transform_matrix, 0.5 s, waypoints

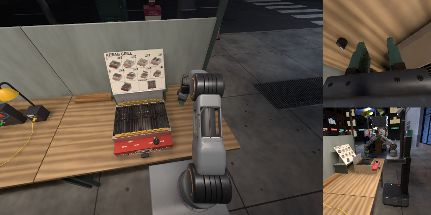R 590 -84 155, -1 0 -100, -81 58 1, 36. Base. Head -8 50. Camera 16 155 802, 64 -9 -77, -14 -99 0
matrix: -0.584 -0.812 -0.008 0.590 -0.812 0.584 0.004 -0.084 0.001 0.009 -1.000 0.155; gripper: 0.036
base: 0.000 0.000 0.000
head: -0.142 0.873

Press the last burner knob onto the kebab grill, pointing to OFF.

matrix: -0.422 -0.907 -0.004 0.657 -0.907 0.422 -0.001 -0.123 0.003 0.003 -1.000 0.121
